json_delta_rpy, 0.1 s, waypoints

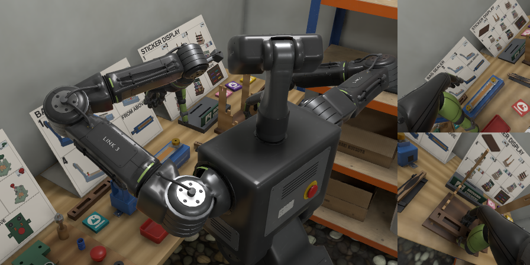R 397 -420 54, -8 0 -100, 99 15 -8, 24, tips 14 29 123, 23 68 125, 6 68 125, -10 43 56, -22 42 51. L 361 -4 304, 0 0 -100, -100 0 0, 96, tips 15 12 123, 21 -106 124, 4 -106 125, -13 -107 122, -28 -104 102. Base. Camera -399 578 946, 59 -53 -60, -67 -74 0

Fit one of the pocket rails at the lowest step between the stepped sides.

{"right": {"position": {"x": 0.0, "y": 0.2, "z": 0.9}, "rotation": {"roll": -0.1, "pitch": -0.1, "yaw": 0.5}, "grip": 0.10, "thumb": {"thumb_x": 3.6, "thumb_y": 34.0, "thumb_z": -14.9}, "index": {"index_x": -1.5, "index_y": -17.8, "index_z": -6.3}, "middle": {"middle_x": -0.5, "middle_y": -18.5, "middle_z": -7.5}, "ring": {"ring_x": -0.4, "ring_y": -0.4, "ring_z": -0.6}, "little": {"little_x": 0.7, "little_y": -0.9, "little_z": 0.8}}, "left": {"position": {"x": -0.1, "y": 0.1, "z": 0.0}, "rotation": {"roll": -0.1, "pitch": -0.1, "yaw": 0.0}}, "base": {"forward": -0.2, "left": -0.3, "turn_left": 0.0}}
